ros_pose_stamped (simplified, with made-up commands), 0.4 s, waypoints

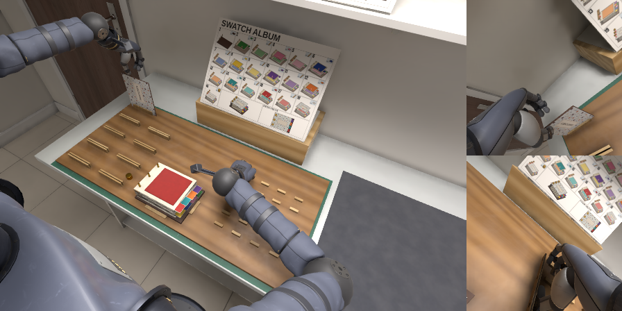R 554 -30 22, 13 1 -99, 99 11 13, 30, tips 16 16 107, 16 78 107, 6 44 74, -10 41 66, -21 39 59. L 680 484 213, 0 17 -98, -100 0 0, 26, tips 14 -27 124, 23 -67 125, 6 -67 126, -10 -40 66, -21 -39 60. Base. Camera 92 -241 748, 58 29 -76, 48 -87 3
right_pose: {position: {x: 0.5542, y: -0.0297, z: 0.0216}, orientation: {x: 0.667, y: 0.742, z: 0.049, w: 0.047}}
right_gripper: {position: 0.0299}
right_thumb: {thumb_x: 0.0159, thumb_y: 0.0161, thumb_z: 0.1068}
right_index: {index_x: 0.0159, index_y: 0.0783, index_z: 0.1074}
right_middle: {middle_x: 0.0063, middle_y: 0.0437, middle_z: 0.0740}
right_ring: {ring_x: -0.0101, ring_y: 0.0406, ring_z: 0.0657}
right_little: {little_x: -0.0214, little_y: 0.0392, little_z: 0.0593}
left_pose: {position: {x: 0.6805, y: 0.4843, z: 0.2129}, orientation: {x: -0.706, y: 0.703, z: 0.062, w: 0.060}}
left_gripper: {position: 0.0258}
left_thumb: {thumb_x: 0.0145, thumb_y: -0.0266, thumb_z: 0.1240}
left_index: {index_x: 0.0235, index_y: -0.0675, index_z: 0.1250}
left_middle: {middle_x: 0.0061, middle_y: -0.0674, middle_z: 0.1257}
left_ring: {ring_x: -0.0099, ring_y: -0.0402, ring_z: 0.0659}
left_little: {little_x: -0.0211, little_y: -0.0393, little_z: 0.0597}
base: {forward: 0.0000, left: 0.0000, turn_left: 0.000}

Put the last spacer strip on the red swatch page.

right_pose: {position: {x: 0.5545, y: -0.0194, z: 0.0310}, orientation: {x: 0.644, y: 0.762, z: 0.047, w: 0.045}}
right_gripper: {position: 0.0304}
right_thumb: {thumb_x: 0.0154, thumb_y: 0.0159, thumb_z: 0.1066}
right_index: {index_x: 0.0155, index_y: 0.0784, index_z: 0.1073}
right_middle: {middle_x: 0.0063, middle_y: 0.0437, middle_z: 0.0741}
right_little: {little_x: -0.0211, little_y: 0.0392, little_z: 0.0593}
left_pose: {position: {x: 0.6805, y: 0.4844, z: 0.2130}, orientation: {x: -0.706, y: 0.703, z: 0.062, w: 0.060}}
left_gripper: {position: 0.0255}
left_thumb: {thumb_x: 0.0146, thumb_y: -0.0272, thumb_z: 0.1240}
left_index: {index_x: 0.0234, index_y: -0.0674, index_z: 0.1251}
left_ring: {ring_x: -0.0099, ring_y: -0.0401, ring_z: 0.0658}
left_little: {little_x: -0.0208, little_y: -0.0393, little_z: 0.0597}
